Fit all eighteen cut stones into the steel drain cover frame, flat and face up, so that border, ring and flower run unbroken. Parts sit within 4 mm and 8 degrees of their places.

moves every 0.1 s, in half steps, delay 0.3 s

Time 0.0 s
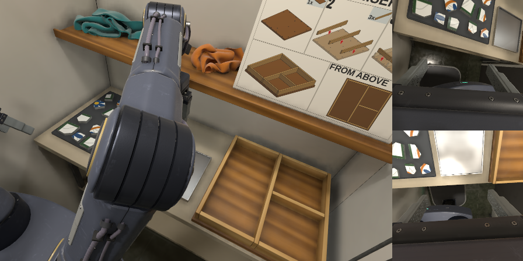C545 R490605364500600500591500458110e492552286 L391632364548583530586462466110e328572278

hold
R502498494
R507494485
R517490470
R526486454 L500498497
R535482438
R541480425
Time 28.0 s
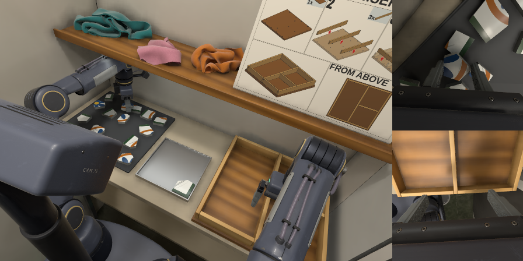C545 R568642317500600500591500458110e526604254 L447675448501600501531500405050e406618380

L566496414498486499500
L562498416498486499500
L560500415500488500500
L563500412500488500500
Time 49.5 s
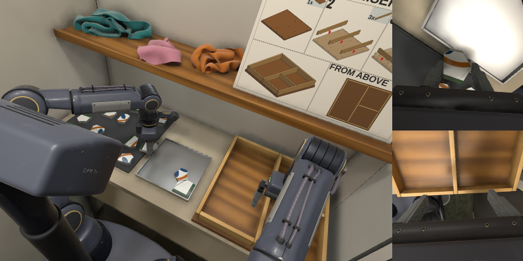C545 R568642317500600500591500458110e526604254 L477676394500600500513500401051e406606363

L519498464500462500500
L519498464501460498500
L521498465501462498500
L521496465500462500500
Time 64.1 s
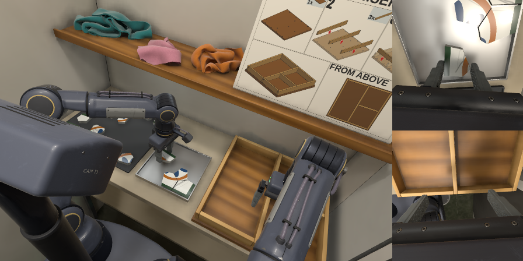C545 R569642317500600500591500458110e526604254 L492675384500600500439501421048e415608368

L527500486498538499500
L526500485498538499500
L524498486501538498500
L523498485501538498500
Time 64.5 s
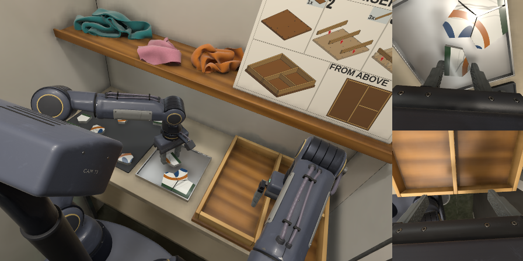C545 R569642317500600500591500458110e526604254 L497675381500600500419500442048e420610371

L523498485500538500500
L524498486500538500500
L523500485500538500500
L523500485500538500500
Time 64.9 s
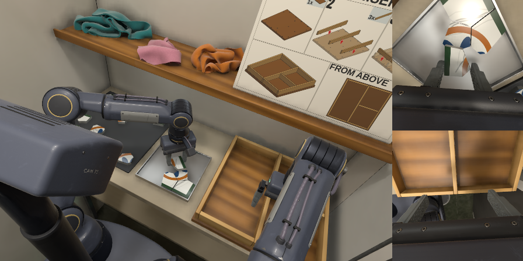C545 R569642317500600500591500458110e526604254 L503675378500600500406500467048e425612374

L524500486500538500500
L526500485501538498500e527516515
L524498484501538498500
L523498485500536500500
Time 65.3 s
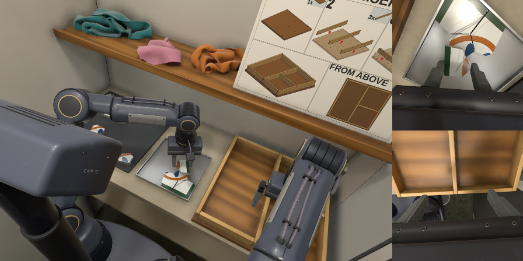C545 R569642317500600500591500458110e526604254 L509675375500600500400500496048e431615376

L524498484500536500500
L521500487500534500500
L517500488500528500500
L511500493498518499500
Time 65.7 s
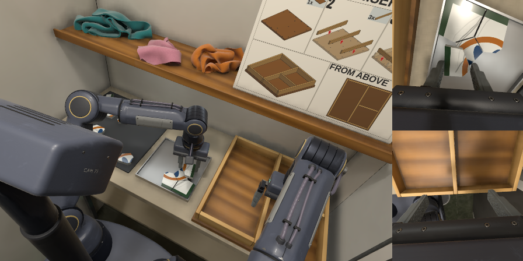C545 R569642317500600500591500458110e526604254 L515675372500600500403500524048e437618378

L504502495
hold
hold
hold
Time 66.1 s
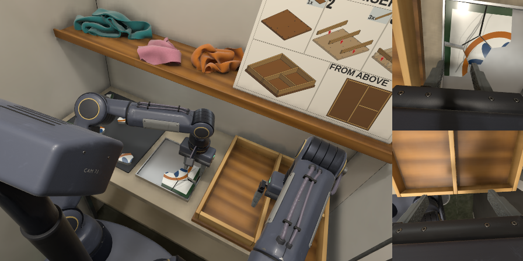C545 R569642317500600500591500458110e526604254 L519676370500600500410500543048e441620379

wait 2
L498500499
L498502499
L498504499502502501500
L498504499
L498504499
